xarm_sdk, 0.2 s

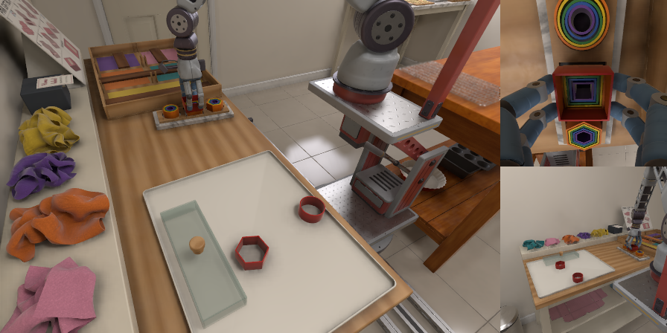R 677 -301 904, 0 0 -100, -10 -99 0, 55, tips 18 -35 146, 18 36 146, -18 35 146, -18 -36 146. Base. Camera 914 527 1359, -37 -65 -67, -88 47 4
arm.set_servo_cartesian([677.3, -300.6, 903.5, 179.9, 0.1, -5.9])
arm.set_gripper_position(372)
arm.move_thumb(18.4, -35.5, 146.4)
arm.move_index(18.4, 35.7, 146.5)
arm.move_middle(-18.4, 35.4, 146.3)
arm.move_ring(-18.4, -35.8, 146.3)
base.move(0.0, 0.0, 0.0)

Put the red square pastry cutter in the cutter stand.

arm.set_servo_cartesian([678.3, -299.6, 896.5, 179.8, 0.0, -5.9])
arm.set_gripper_position(272)
arm.move_thumb(18.4, -26.9, 144.8)
arm.move_index(18.4, 23.0, 144.0)
arm.move_middle(-18.4, 22.6, 143.7)
arm.move_ring(-18.4, -23.4, 143.7)
base.move(0.0, -0.1, 0.0)
